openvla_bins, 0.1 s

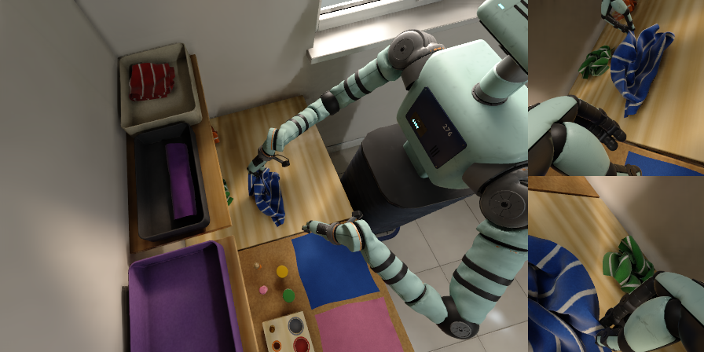R -27 -7 969, 7 39 92, -91 40 -10, 0, tips 13 31 105, 18 42 105, 3 42 106. L 181 193 828, 7 40 92, 94 29 -20, 28, tips 12 -19 105, 18 -59 106, 3 -60 106. Base. Camera 955, -7 -40 -92

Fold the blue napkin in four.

128 128 128 128 128 128 0 128 128 128 128 128 128 128 128 128 120 126 134 127 123 116 88 128 128 128 128 128 128 128 128 128 128 128 128
